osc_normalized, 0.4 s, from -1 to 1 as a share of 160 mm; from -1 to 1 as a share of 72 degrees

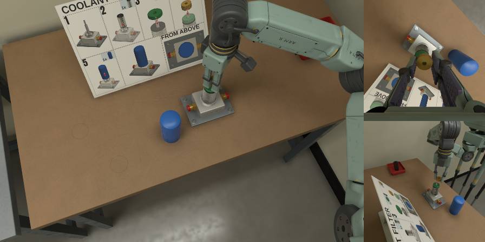R 658 268 188, -1 0 -100, -74 68 1, 30. Base. Camera 260 433 883, 38 -7 -92, -16 -99 1

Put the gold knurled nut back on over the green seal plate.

[0.049, 0.009, 0.002, 0.000, 0.000, 0.000, 1.00, 0.000, 0.000, 0.000]
